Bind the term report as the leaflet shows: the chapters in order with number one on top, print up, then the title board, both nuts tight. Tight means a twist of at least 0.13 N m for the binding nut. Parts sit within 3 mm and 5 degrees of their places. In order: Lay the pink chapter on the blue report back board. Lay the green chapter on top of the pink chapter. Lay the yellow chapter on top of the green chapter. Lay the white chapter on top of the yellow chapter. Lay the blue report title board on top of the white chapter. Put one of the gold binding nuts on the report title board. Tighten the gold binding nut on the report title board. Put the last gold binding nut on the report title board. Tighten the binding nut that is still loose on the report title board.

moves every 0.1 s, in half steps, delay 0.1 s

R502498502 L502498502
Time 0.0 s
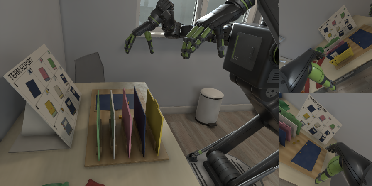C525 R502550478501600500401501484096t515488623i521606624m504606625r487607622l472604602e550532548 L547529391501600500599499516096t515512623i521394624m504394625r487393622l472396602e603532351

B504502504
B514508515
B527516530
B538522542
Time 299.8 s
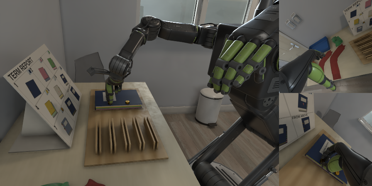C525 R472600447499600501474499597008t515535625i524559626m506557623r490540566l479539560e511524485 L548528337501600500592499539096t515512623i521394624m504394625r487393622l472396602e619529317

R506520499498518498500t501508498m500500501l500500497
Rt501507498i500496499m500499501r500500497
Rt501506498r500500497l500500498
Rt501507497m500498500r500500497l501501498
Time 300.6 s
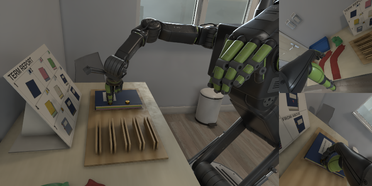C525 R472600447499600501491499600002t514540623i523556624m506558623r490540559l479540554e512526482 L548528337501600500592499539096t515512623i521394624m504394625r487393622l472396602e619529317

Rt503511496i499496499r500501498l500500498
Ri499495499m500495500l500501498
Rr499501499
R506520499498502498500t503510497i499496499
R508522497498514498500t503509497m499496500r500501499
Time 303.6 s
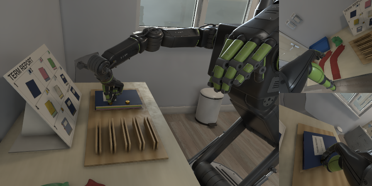C525 R472600447498600502543499590002t512541623i523556625m507560623r490543556l478541551e514534472 L548528338501600500592499539096t515512623i521394624m504394625r487393622l472396602e619529317

Rt504510496i499495498m499493499
R513532484495502495500t504512496
R511534482493514495500
R509534480493522497500t504513495i498494498m499492499
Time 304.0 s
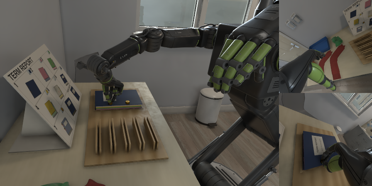C525 R472600447499600502546498589002t512541622i524556624m507561623r490543556l478541551e514534471 L548528338501600500592499539096t515512623i521394624m504394625r487393622l472396602e619529317

R511534480495516497500
R511534480495506497500
hold
hold
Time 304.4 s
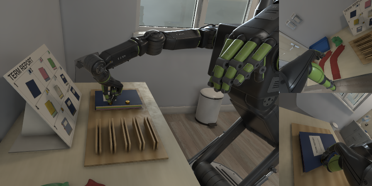C525 R471600447499600503555498584002t511542622i524556625m507562623r490543556l478541551e516536467 L548528338501600500592499539096t515512623i521394624m504394625r487393622l472396602e619529317

R509534478493512497500
R506536477493524497500
R509536478494518499500e525538453
hold
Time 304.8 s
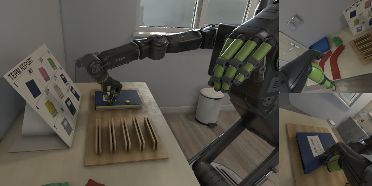C525 R471600447499600503564498577002t511543622i524557625m508563623r490543556l478541551e519540461 L548528338501600500592500539096t515512623i521394624m504394625r487393622l472396602e619529317

Rt505512495m498489499
hold
R509534478
R507528483i498493497
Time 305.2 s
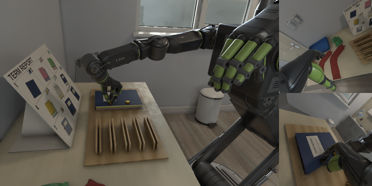C525 R471600447499600503564498576002t511543622i524557625m508563623r490543556l478541551e519540460 L548528338501600500592499539096t515512623i521394624m504394625r487393622l472396602e619529317

R504520489
R503510493t505507497i499495498m499491499r500499502l500500501
R501502496t504496501i499502500m499497501r500499504l500499503
R501496496t503489502i500506501m499500502r500497507l501498507
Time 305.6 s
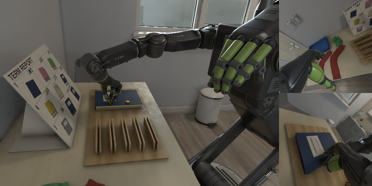C525 R471600447500600502564498577001t513544622i524557625m507563624r490542557l478541552e517538464 L548528337501600500592499539096t515512623i521394624m504394625r487393622l472396602e619529317

R501490496t500485503i500507501m499501501r500498507l500499504
R502484498i500505500r500499505
R503480504498498500500t500496501i500502500l500500502
R511486506498486500500r500500502
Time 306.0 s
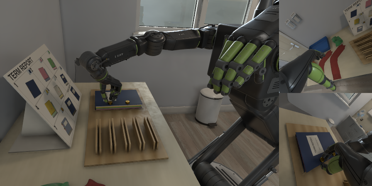C525 R471598446500600501564500577018t515531624i524564625m506563625r490540565l478540556e516536466 L548529337501600500592499539096t515512623i521394624m504394625r487393622l472396602e619529317

R522494509500472500500
R528498509500464500500t500502500i500497500m500498500l501500502
R534498510500454500500t501505499l501500501
R545498513500440500500t500502500i500498500m500499500
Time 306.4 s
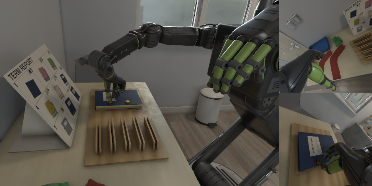C525 R475597447500600500545500589017t515531625i524563626m506563625r490540566l479539559e513530476 L548528337501600500592499539096t515512623i521394624m504394625r487393622l472396602e619529317

R551500514500430500500t500504499i500498499m500499499
R555504515500424498500t500500501i500498500m500499500
R555504513502424498500t500504499i500497500m500498500r500500499
R542504511502440500500t501511496i499494498m500494498r500500497l500500498
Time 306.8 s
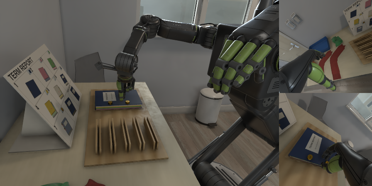C525 R486597450500600500494500600012t515534624i524560625m506561625r490540566l479539559e511522489 L548528337501600500592499539096t515512623i521394624m504394625r487393622l472396602e619529317

R530504509500460500500t500501500i500499500m500500501r500501500l500499500
R515502504500482498500t500504499i500498499m500499499r500500499l500500499
R505500503t501507498i499497499m500498499r500500498l500500498
Rt500496501i500502500m500500501r500500501l500500501
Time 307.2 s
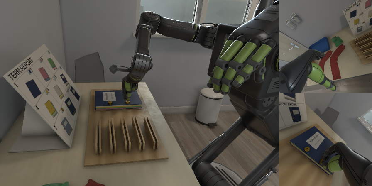C525 R491598451500600500469500595003t515540623i523556624m506559624r490540565l479539558e511519494 L548528337501600500592499539096t515512623i521394624m504394625r487393622l472396602e619529317

R500500502500500500500i501503501
hold
R502500502
R504504501
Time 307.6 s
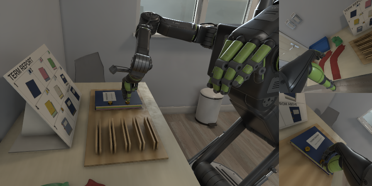C525 R491598451500600500469500595008t515535624i524558625m506559626r490540566l479539560e511519494 L548529337501600500592499539096t515512623i521394624m504394625r487393622l472396602e619529317

R504508501
R504512499
R502512500500502500500
R504516499500504500500
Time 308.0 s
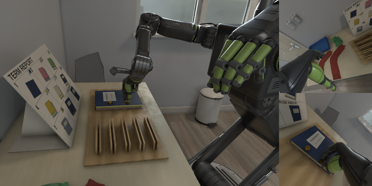C525 R491599451500600501469499595009t515535624i524558625m506559625r490540566l479539560e511520494 L548528337501600500592499539096t515512623i521394624m504394625r487393622l472396602e619529317

R506520499498510500500t500501500i499501500m500501500
R508522499498516498500t500506498i499498499m500498500r500500499l500500499
R508522497497518496500t501514495i499494498m500495499r500500497l501500497
Rt502520492i499491497m499491498
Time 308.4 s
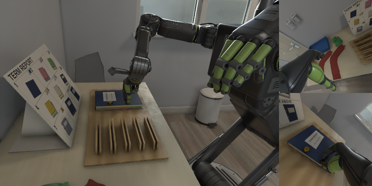C525 R491600451499600501477499597006t515537623i523558624m507559622r490540565l479539559e511521492 L548528337501600500592499539096t515512623i521394624m504394625r487393622l472396602e619529317

R510520496498504498500t503518493i499492497r500500497l501501497
Rm499490498r500500497l501500497
Rr500500497l500500498
R510520498497504496500t503517493i498494498r500500497l500500498
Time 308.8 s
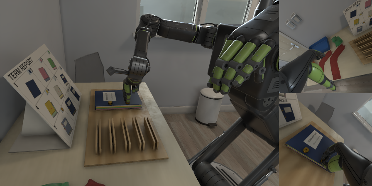C525 R491600451499600501481499598002t515540623i524555624m507559623r490540561l479539555e511522492 L548528337501600500592499539096t515512623i521394624m504394625r487393622l472396602e619529317

R510522496497516496500t503516493i498495498m499490498r500500497l500500498
R512524496498526498500
R515526493498532498500t503515494m499491498r500501498l500501498
R515528493495530497500t504514494
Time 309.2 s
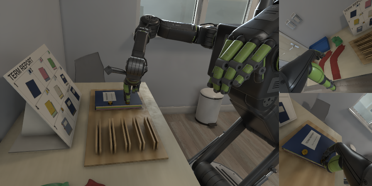C525 R491600451498600502494498600002t513540623i523555624m507560623r491540558l479539553e511523491 L548528337501600500592499539096t515512623i521394624m504394625r487393622l472396602e619529317

hold
R517526493497506496500t505515494r499501499l500501499
R517526493497502496500t505516494i499494498m498489499
Rt505517493r499501499l500501499
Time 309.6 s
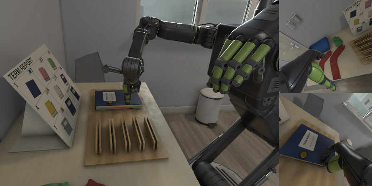C525 R491600451498600502505498600002t512541622i523555624m507561622r490541557l478541551e511524490 L548528338501600500592499539096t515512623i521394624m504394625r487393622l472396602e619529317

R517528493495504495500r500501499
R517528491495516495500t505516494r500502499e500512486
R518530489497524496500e500520488
R518530489497516496500e500518490
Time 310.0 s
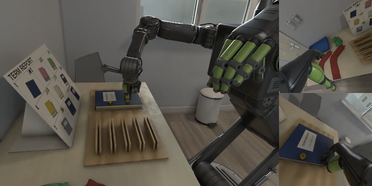C525 R491600451498600502512499599002t511541622i524554624m507561622r490543556l478542551e511524489 L548528338501600500592499539096t515512623i521394624m504394625r487393622l472396602e619529317

Rt506514494i498496498e501514494
Rt506513495m499489499
Rm499490499
R517530491495504497500
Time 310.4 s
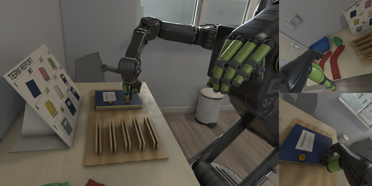C525 R491600451498600502517498599002t512542622i524557624m506561625r490543556l478542551e511524488 L548528338501600500592499539096t515512623i521394624m504394625r487393622l472396602e618530317

R514530489495516495500t504510496i498494499
R514532489495524495500
R516532489495516495500t504509497i498495499
Rt504508497
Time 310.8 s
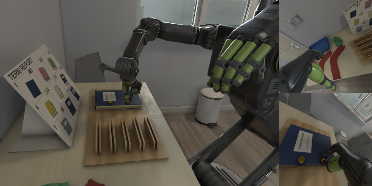C525 R491600451497600502528499596001t512543622i525556624m506561626r490543556l478542551e511525488 L548528338501600500592499539096t515512623i521394624m504394625r487393622l472396602e618530317

Rm499491496
Rt504507497
R514530489
R511522492t504508497
R507516495t504507498
R504508497t504502500i498498500m500494498r500499502l501499502
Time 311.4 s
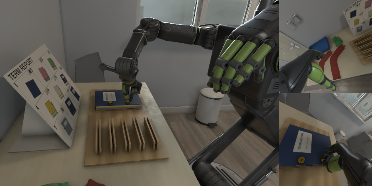C525 R491600450498600502529499596001t512543622i525557624m506561625r490543556l478542551e511525488 L548528338501600500592499539096t515512623i521394624m504394625r487393622l472396602e618530317

R502500500t503489502i500506501m501503499r500499504l501498505
R504494499t502483502i501511501m501507499r500498509l501498508
R504486499i501510501m501506500r500498507
R500476502t500485501i499515501m500511501
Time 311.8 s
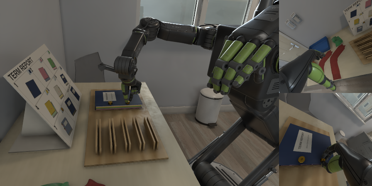C525 R492600450500600501528499596014t515534623i525562625m506564625r490542561l479540555e511525488 L548529337501600500592499539096t515512623i521394624m504394625r487393622l472396602e618530317

R500468502t500492500i498507500m500506500r500500502l500500502e502474500
R500458502t500486500i499513500m500513500r500500501e505458495
R505450505500496500500t500494500i500504500m500505500e508450501
R515444518500484500500t500485500i500514500m500514500e510448521
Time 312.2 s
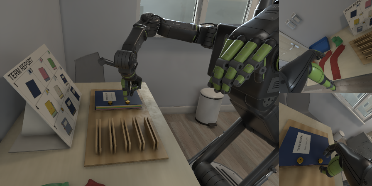C525 R491593450500600500529500596041t515519624i524575625m506575625r490541566l479539560e512519489 L548528337501600500592499539096t515512623i521394624m504394625r487393622l472396602e619529317

R528438534500468500500m500511500e510448545
R545434551500448500500
R555434562500436500500m500503500e527430577
R560438567502430500500e536428583
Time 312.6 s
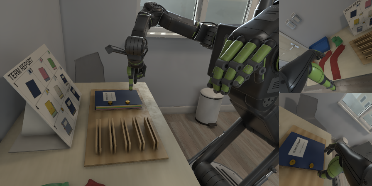C525 R497580456500600500505500600068t515505624i524589626m506589625r490541566l479539560e514507498 L548528337501600500592499539096t515512623i521394624m504394625r487393622l472396602e619529317

R559446563502432500500e536450583
R545460549502448500500e530472570
R528476534502466500500
R513488516502484500500
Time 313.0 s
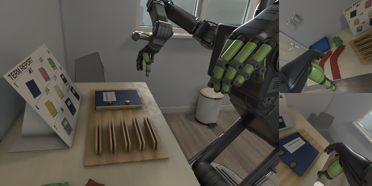C525 R509569469499600499459500591070t515504624i524589625m506589625r490541566l479539560e522496516 L548528337501600500592499539096t515512623i521394624m504394625r487393622l472396602e619529317

R505496503
hold
hold
hold
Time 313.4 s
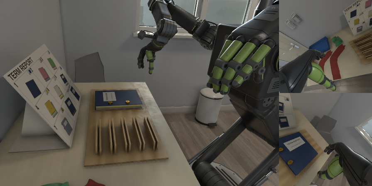C525 R510568470499600500453500588070t515504624i524589625m506589625r490541566l479539560e523495519 L547529337501600500592499539096t515512623i521394624m504394625r487393622l472396602e619529317

hold
hold
hold
hold
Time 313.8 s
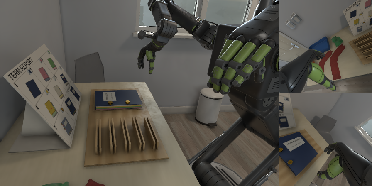C525 R511568470499600500453499588070t515504624i524589625m506589625r490541566l479539560e523495519 L548528337501600500592499539096t515512623i521394624m504394625r487393622l472396602e619529317

hold
hold
hold
hold
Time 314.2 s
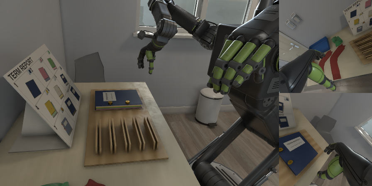C525 R510568470499600500453499588070t515504624i524589625m506589625r490541566l479539560e523495518 L548528337501600500592499539096t515512623i521394624m504394625r487393622l472396602e619529317

done
